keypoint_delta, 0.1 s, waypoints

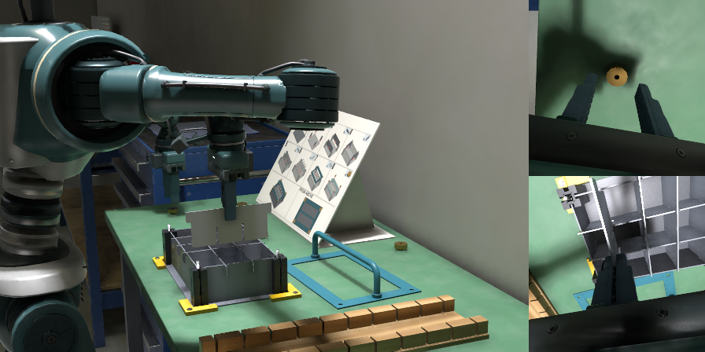R -74 377 1316, 0 100 0, -33 0 94, 1. L -249 480 1853, 0 100 0, 41 0 -91, 46. Base. Camera 529, -1 23 97, 100 3 0

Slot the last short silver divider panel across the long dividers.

R501519498498499506501499498 L500500501500499498499500498 B500500500
